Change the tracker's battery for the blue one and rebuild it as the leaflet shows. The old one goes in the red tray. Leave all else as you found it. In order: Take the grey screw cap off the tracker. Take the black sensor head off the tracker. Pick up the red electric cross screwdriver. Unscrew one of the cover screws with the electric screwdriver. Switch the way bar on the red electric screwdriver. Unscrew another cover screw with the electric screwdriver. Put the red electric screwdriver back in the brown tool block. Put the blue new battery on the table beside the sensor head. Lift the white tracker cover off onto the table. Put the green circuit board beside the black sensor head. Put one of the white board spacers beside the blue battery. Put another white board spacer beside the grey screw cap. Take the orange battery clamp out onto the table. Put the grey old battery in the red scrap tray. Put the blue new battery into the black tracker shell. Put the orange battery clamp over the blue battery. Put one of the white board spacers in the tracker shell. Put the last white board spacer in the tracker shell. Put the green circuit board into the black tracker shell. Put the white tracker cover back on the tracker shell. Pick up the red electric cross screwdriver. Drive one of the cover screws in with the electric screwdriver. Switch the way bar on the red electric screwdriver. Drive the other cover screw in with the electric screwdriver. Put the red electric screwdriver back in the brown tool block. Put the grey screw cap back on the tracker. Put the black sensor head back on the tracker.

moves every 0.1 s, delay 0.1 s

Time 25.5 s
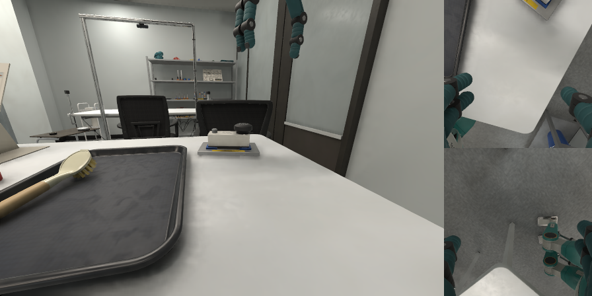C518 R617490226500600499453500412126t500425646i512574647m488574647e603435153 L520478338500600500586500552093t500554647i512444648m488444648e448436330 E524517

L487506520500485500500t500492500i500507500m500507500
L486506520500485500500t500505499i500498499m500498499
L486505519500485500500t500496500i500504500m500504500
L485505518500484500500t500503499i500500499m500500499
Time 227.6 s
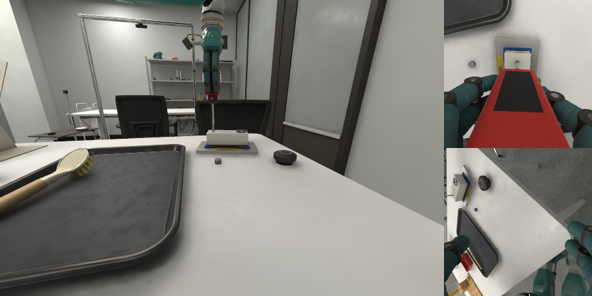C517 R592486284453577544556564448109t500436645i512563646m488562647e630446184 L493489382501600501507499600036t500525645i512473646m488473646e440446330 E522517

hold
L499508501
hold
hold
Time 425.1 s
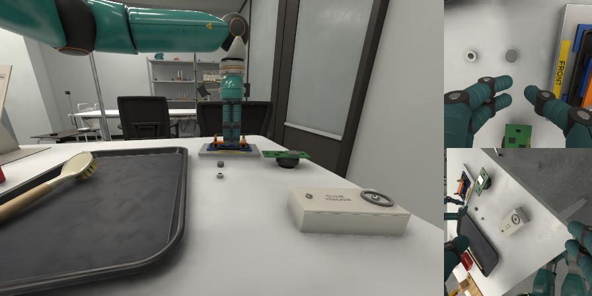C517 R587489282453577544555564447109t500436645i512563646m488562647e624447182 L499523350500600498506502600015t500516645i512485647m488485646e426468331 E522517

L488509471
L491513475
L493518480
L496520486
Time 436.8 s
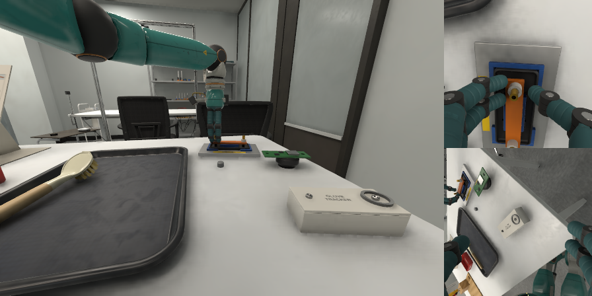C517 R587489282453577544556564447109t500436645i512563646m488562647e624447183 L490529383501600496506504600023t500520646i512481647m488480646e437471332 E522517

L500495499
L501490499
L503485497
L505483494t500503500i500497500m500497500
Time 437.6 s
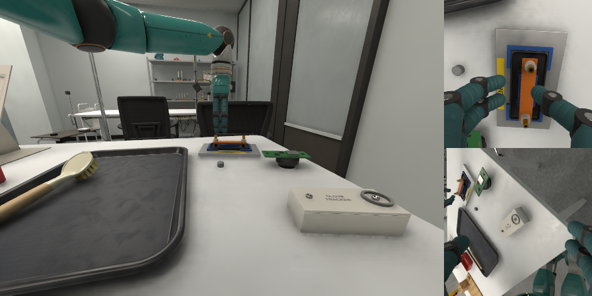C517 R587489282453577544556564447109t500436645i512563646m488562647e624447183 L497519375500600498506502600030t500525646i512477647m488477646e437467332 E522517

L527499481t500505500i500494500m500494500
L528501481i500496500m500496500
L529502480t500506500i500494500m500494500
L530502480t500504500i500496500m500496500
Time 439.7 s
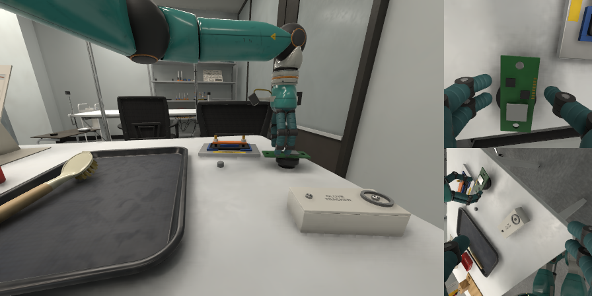C517 R587489282453577544556564447109t500436645i512563646m488562647e624447183 L531529353500600498506502600056t500537646i512464647m488463646e461472329 E522517

L499506500t500496499i500503500m500503500
L499505500t500501500i500501500m500501500
L500505500t500501500i500500499
Li500499500m500499500
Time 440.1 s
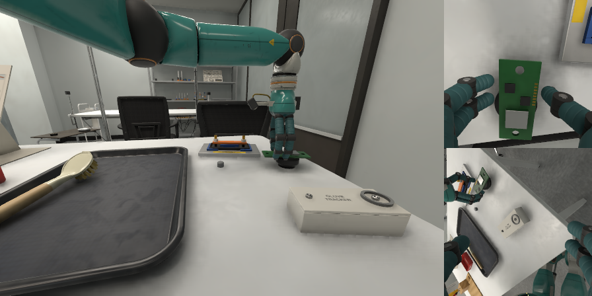C517 R587489282453577544556564447109t500436645i512563646m488562647e624447183 L531531353500600498506502600054t500536645i512466647m488465646e461474329 E522517

L500502500
hold
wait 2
Lt500492500i500508500m500508500
Lt500488500i500512500m500512500
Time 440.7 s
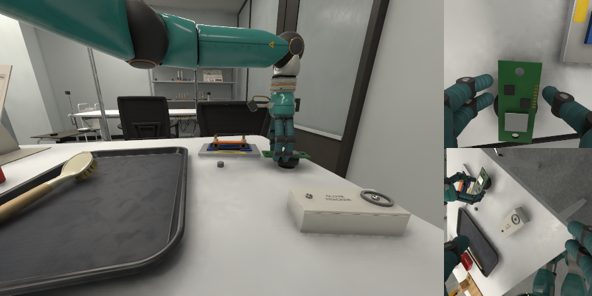C517 R587489282453577544556564447109t500436645i512563646m488562647e624447183 L531531353500600498506502600055t500536646i512465647m488465646e461474329 E522517

Lt500488500i500512500m500512500
Lt500497500i500505500m500504500
Lt500496498i500502499m500502499
Lt500492497i500504498m500504498
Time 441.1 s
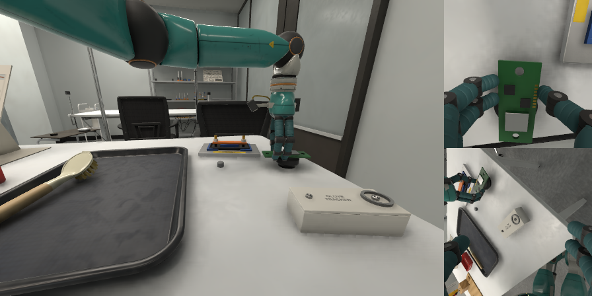C517 R587489282453577544556564447109t500436645i512563646m488562647e624447183 L531531353500600498506502600043t500531646i512471648m488471647e461474329 E522517

Lt500490497i500505498m500505498
Li500507499m500506499
Li500507499
hold
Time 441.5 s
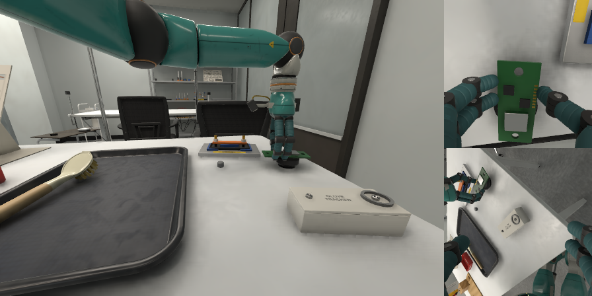C517 R587489282453577544556564447109t500436645i512563646m488562647e624447183 L531531353500600498506502600042t500529645i512471647m488471646e461474329 E522517

hold
L500496500
L499492501
L498488502
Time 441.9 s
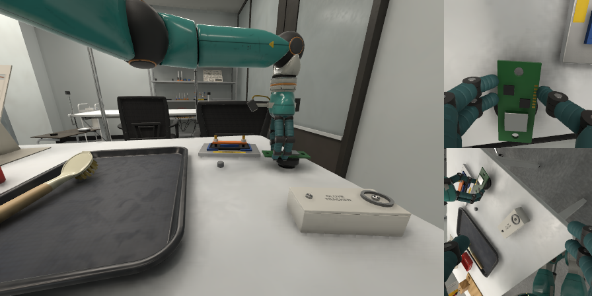C517 R587489283453577544556564447109t500436645i512563646m488562647e624447183 L531530353500600498506502600042t500529645i512471647m488471647e460473329 E522517

L496486503
L493484505
L489485508
L484488510
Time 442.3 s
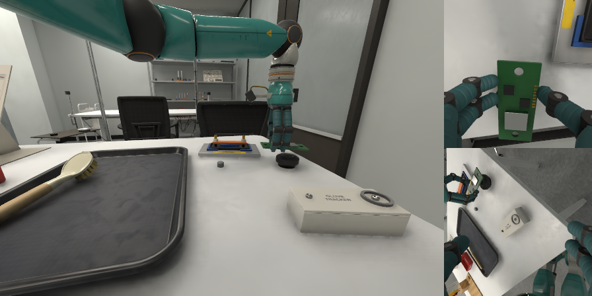C517 R587489282453577544555564447109t500436645i512563646m488562647e623447183 L529524354500600498506502600042t500529645i512471647m488471647e458470330 E522517

L481490511
L480493513
L479495515
L480497515
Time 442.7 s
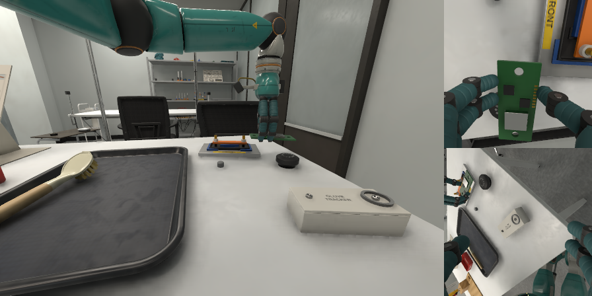C517 R587489282453577544555564447109t500436645i512563646m488562647e624447182 L521520360500600498506502600042t500529645i512471647m488471647e451468331 E522517

L480498516
L480499517
L480500517
L481500517
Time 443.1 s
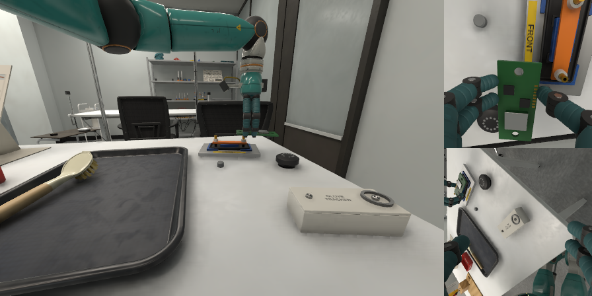C517 R587489282453577544555564447109t500436645i512563646m488562647e624447183 L512519367500600498506502600042t500529645i512471647m488471647e446467332 E522517

L480500518
L480501518
L481502517
L483504515
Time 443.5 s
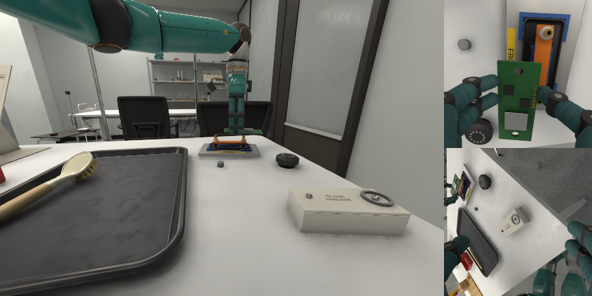C517 R587489283453577544555564447109t500436645i512563646m488562647e623447183 L503520375500600498506502600042t500529645i512471647m488471647e443467332 E522517

L484505515
L487506511
L491506508
L495505505
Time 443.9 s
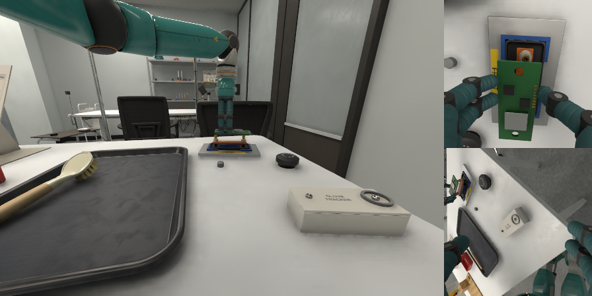C517 R587489283453577544556564447109t500436645i512563646m488562647e624447182 L497522380500600498506502600042t500529645i512471647m488471647e441468332 E522517

L498503502
L499501500
hold
hold
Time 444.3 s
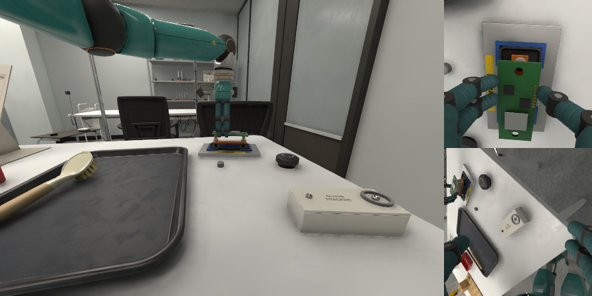C517 R587489282453577544556564447109t500436645i512563646m488562647e624447183 L496523381500600498506502600042t500529645i512471647m488471647e441468332 E522517

hold
L500501500
L499501500499499499500
L499501501498499498500
L499501501498500498500
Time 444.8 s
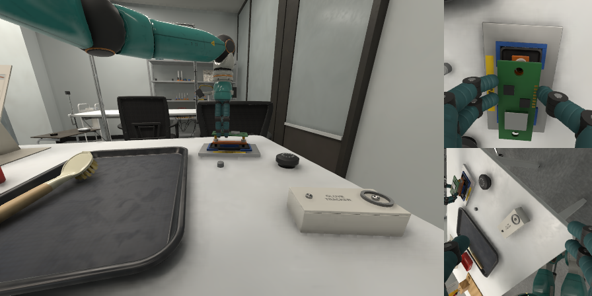C517 R587489282453577544556564447109t500436645i512563646m488562647e624447183 L496523381502600497505503600042t500529645i512471647m488471647e441469332 E522517

L500501500499500498500
L500501500499500499500
hold
hold
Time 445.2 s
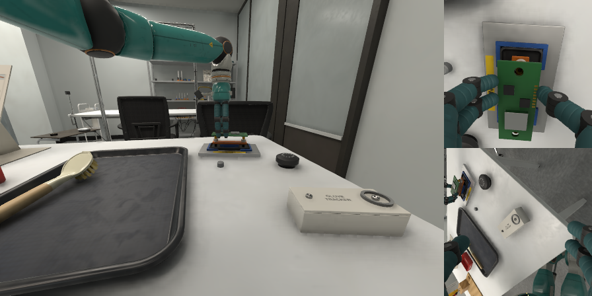C517 R587489282453577544556564447109t500436645i512563646m488562647e624447183 L496524381503600495506505600042t500529645i512471647m488471647e441469332 E522517

L501500500
hold
L500500500
hold
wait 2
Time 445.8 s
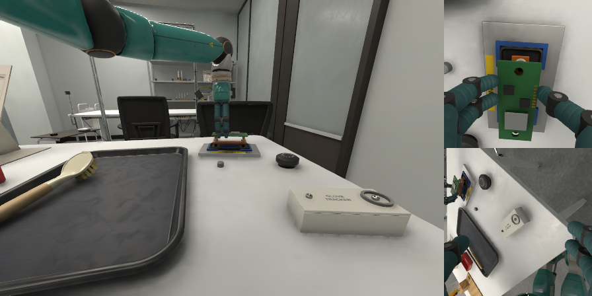C517 R587489282453577544556564447109t500436645i512563646m488562647e624447183 L496524381503600495506505600042t500529645i512471647m488471647e441469332 E522517

L500501501
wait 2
L500501500
hold
L500501500
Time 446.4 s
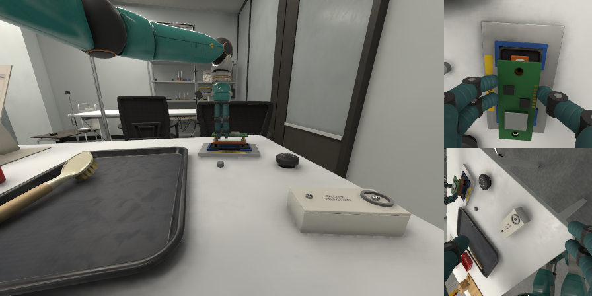C517 R587489282453577544556564447109t500436645i512563646m488562647e624447183 L496525381503600495506505600042t500529645i512471647m488471647e441469332 E522517

L500501500
hold
hold
L500500500
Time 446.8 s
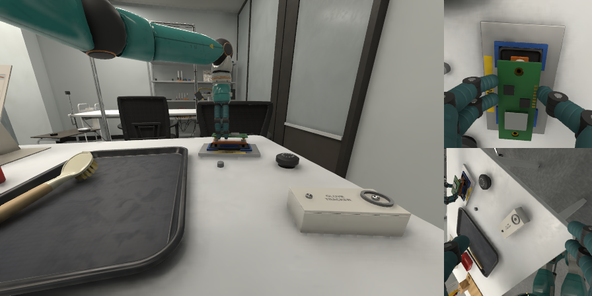C517 R587489282453577544556564447109t500436645i512563646m488562647e624447183 L496525381503600495506505600042t500529645i512471647m488471647e441469332 E522517

Lt500492499i500507498m500507498
hold
hold
L500501500
L500502500
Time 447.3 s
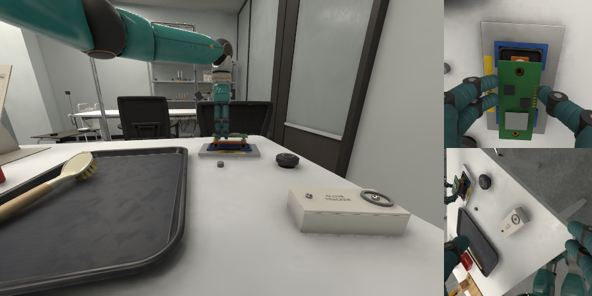C517 R587489282453577544556564447109t500436645i512563646m488562647e624447183 L496525381503600495506505600042t500530646i512471646m488471646e441470332 E522517

L500502500
L500502500
L500503500
L500503500
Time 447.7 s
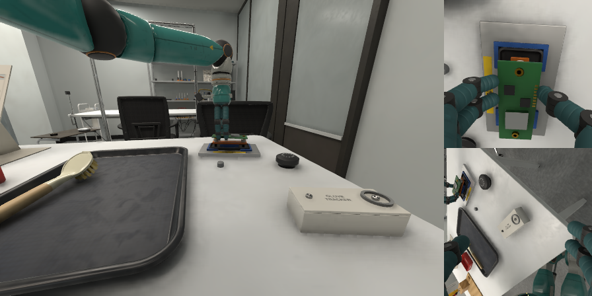C517 R587489282453577544556564447109t500436645i512563646m488562647e624447183 L496526381503600495506505600042t500530646i512471646m488471646e441470332 E522517

L500503500
L500503500
L499503500
L499502500
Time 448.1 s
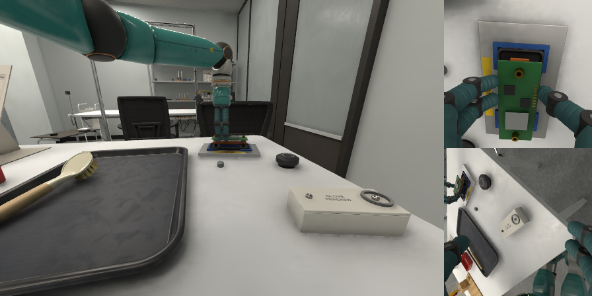C517 R587489282453577544556564447109t500436645i512563646m488562647e624447183 L496527381503600495506505600042t500530646i512471646m488471646e441471332 E522517

hold
L500502500
hold
L500500500
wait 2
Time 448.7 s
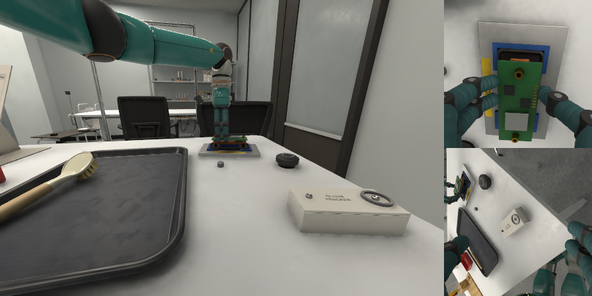C517 R587489283453577544556564447109t500436645i512563646m488562647e624447183 L496527381503600495506505600043t500530646i512471647m488471646e441471332 E522517

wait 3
Lt500493498i500505499m500505499
Lt500497500i500502500m500502500
Lt500501500i500499500m500499500
Lt500502500i500498500m500498500
Lt500503500i500497500m500497500
Lt500504500i500496500m500496500
Lt500505500i500496500m500496500
hold
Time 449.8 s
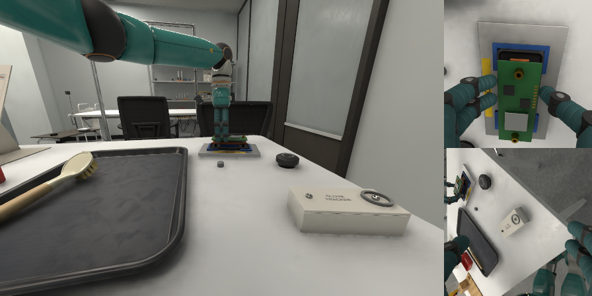C517 R587489282453577544556564447109t500436645i512563646m488562647e624447183 L496528381503600495506505600050t500534646i512467647m488467646e441471332 E522517

Li500498500m500498500
hold
Li500499500m500499500
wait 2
L500495499
L501489498
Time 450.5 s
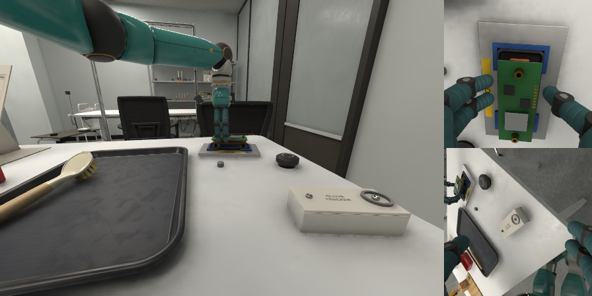C517 R587489283453577544556564447109t500436645i512563646m488562647e624447183 L496527381503600495506505600055t500537646i512465646m488465646e441470332 E522517

L503483495501500500500
L505480489
L509482479502500501500
L514487471503500502500t500501499i500498500m500498500
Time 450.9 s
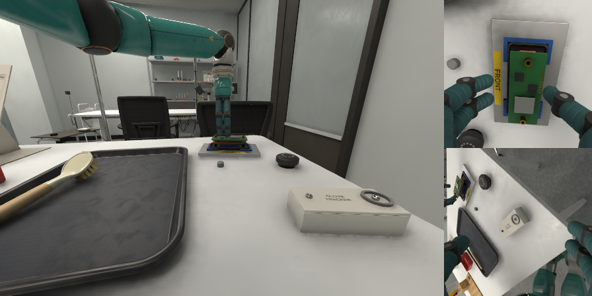C517 R587489283453577544556564447109t500436645i512563646m488562647e624447183 L498519376503600497506503600055t500537646i512465646m488465646e438467332 E522517

L517491467
L518494465501500501500t500503499i500497500m500497500
L518498465t500502500
L519501465t500503500i500497500m500497500
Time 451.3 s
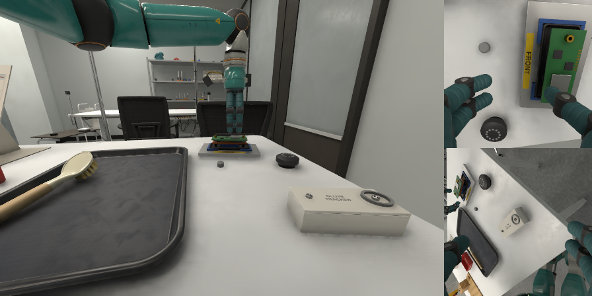C517 R587489282453577544555564447109t500436645i512563646m488562647e624447183 L505516361501600500506500600060t500539645i512462646m488462646e437466332 E522517

L520503465
L521502464t500503500i500497500m500497500
L521501464
L520500465500501500500t500503500i500497500m500497500
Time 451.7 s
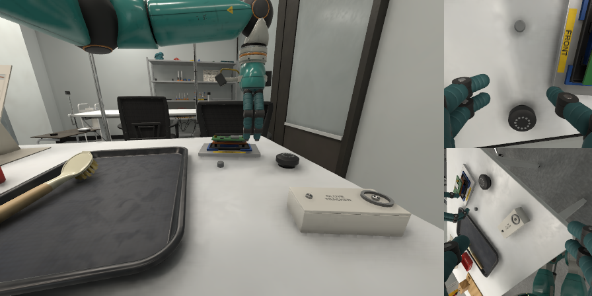C517 R587489282453577544556564447109t500436645i512563646m488562647e624447183 L514517346501600500506500600065t500542645i512460646m488460646e441468332 E522517

L519500465
L519500465t500503500i500497500m500497500
L520500464
L520501464t500502500i500497500m500497500
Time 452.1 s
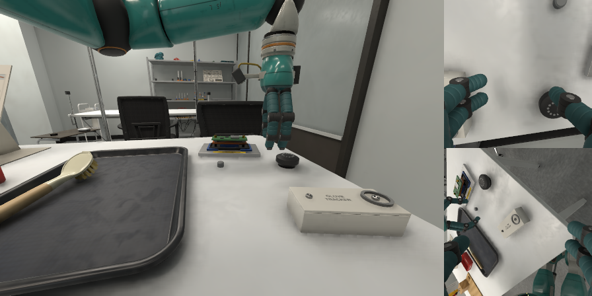C517 R587489283453577544556564447109t500436645i512563646m488562647e624447183 L523517330501600500506500600071t500545645i512457646m488457646e448468331 E522517

L519502464i500498500
L519502464
L520501464
L519502465
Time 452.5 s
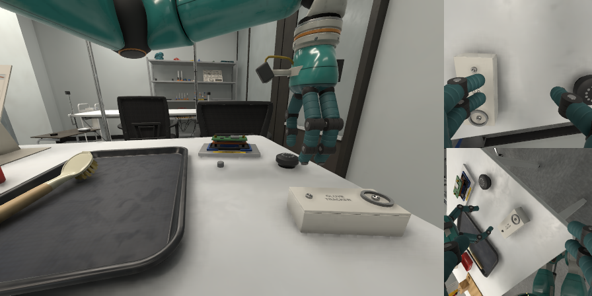C517 R587489283453577544556564447109t500436645i512563646m488562647e624447183 L531518314501600500506500600073t500546645i512455646m488455646e458470330 E522517

L517507468
L515513473
L510515481
L506515488
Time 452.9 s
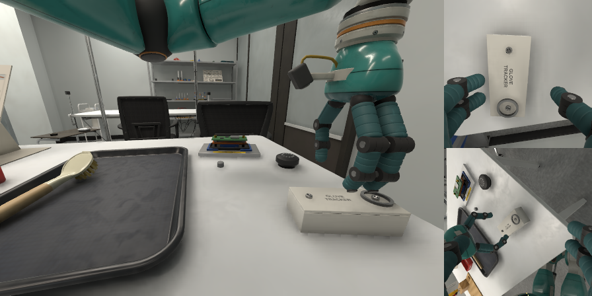C517 R587489283453577544556564447109t500436645i512563646m488562647e624447183 L537522303501600500506500600073t500546645i512455646m488455646e467472327 E522517

L503511494
L501507497
L500503499
hold
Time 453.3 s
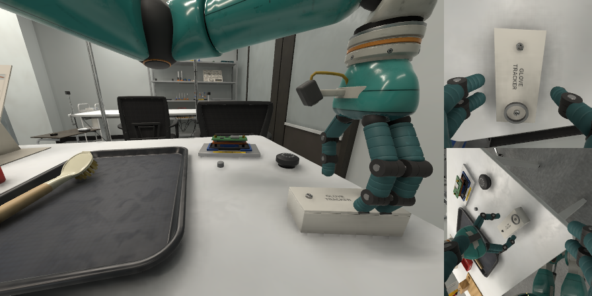C517 R587489282453577544556564447109t500436645i512563646m488562647e624447183 L538526301501600500506500600073t500546645i512455646m488455646e468475326 E522517

hold
L500504500t500496500i500504500m500504500
L500507500i500503500m500503500
L500509500i500503500m500503500
L500510500t500497500i500503500m500503500
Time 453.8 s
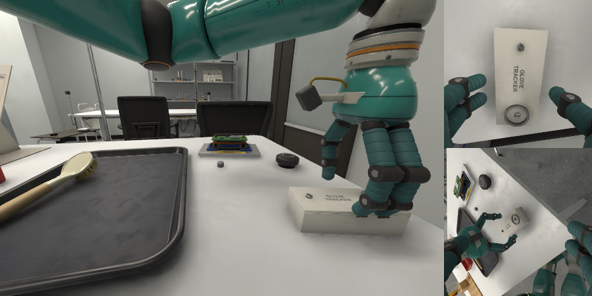C517 R587489283453577544556564447109t500436645i512563646m488562647e624447183 L538528301501600500506500600068t500543645i512458646m488458646e467476326 E522517

L500509500t500500501i500501500m500501500
L500507500
L501505500t500501500
L501504500
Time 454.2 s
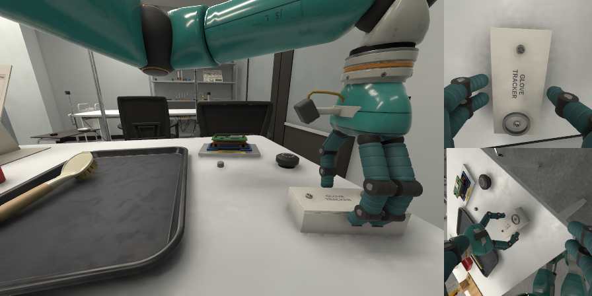C517 R587489282453577544556564447109t500436645i512563646m488562647e624447182 L538531301501600500507500600066t500542646i512459646m488459646e467478326 E522517

L500502500
hold
hold
Lt500496500i500504500m500504500
Lt500488500i500512500m500512500
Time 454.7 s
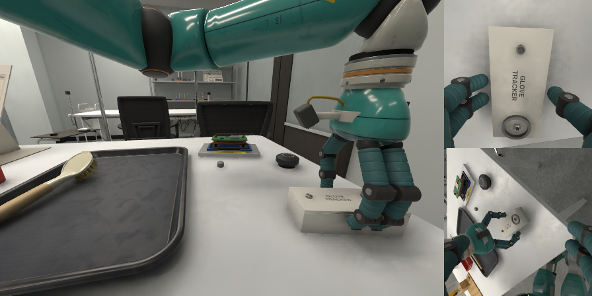C517 R587489282453577544556564447109t500436645i512563646m488562647e624447183 L538532301501600500507500600066t500542645i512459646m488459646e467478326 E522517

Lt500488500i500512500m500512500
Lt500488500i500512500m500512500
Lt500497500i500501500m500501500
Lt500493498i500504499m500504499
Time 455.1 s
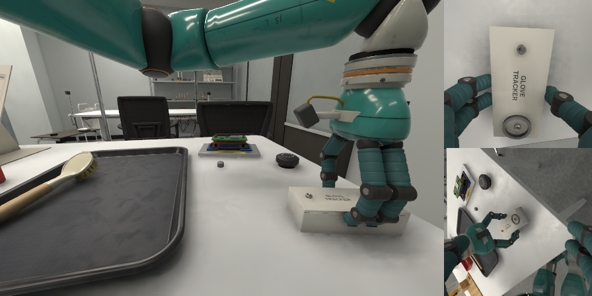C517 R587489283453577544556564447109t500436645i512563646m488562647e624447183 L538532301501600500507500600053t500535646i512465647m488465646e467478326 E522517

Lt500488497i500508498m500507498
Lm500508498
Lt500488497i500510498m500509498
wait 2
L500496500
L500490500
L500483501
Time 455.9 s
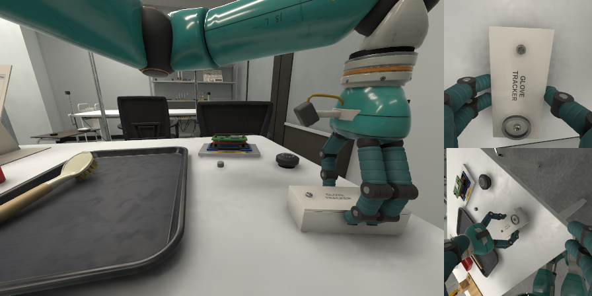C517 R587489282453577544556564447109t500436645i512563646m488562647e624447183 L538530301501600500507500600053t500536645i512465647m488465646e467477326 E522517

L499479503
L497478508
L493480514
L489485521
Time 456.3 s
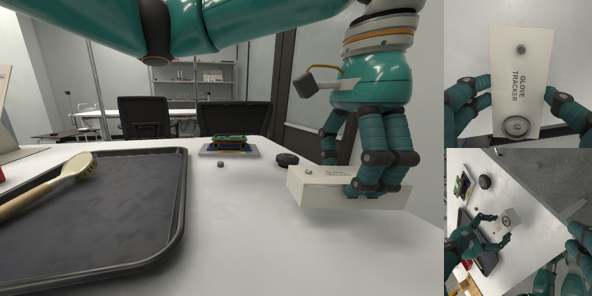C517 R587489282453577544555564447109t500436645i512563646m488562647e623447183 L536521304501600500506500600053t500536645i512465647m488465646e465472328 E522517

L487489526
L486491528
L485492529
L484493529
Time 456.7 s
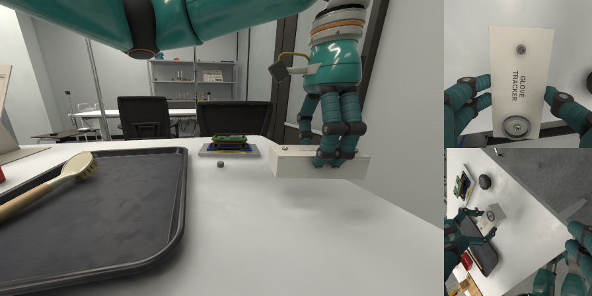C517 R587489282453577544555564447109t500436645i512563646m488562647e624447182 L531517316501600500507500600053t500536645i512465647m488465646e457469330 E522517

L485493529
L486494530
L486495531
L485497531
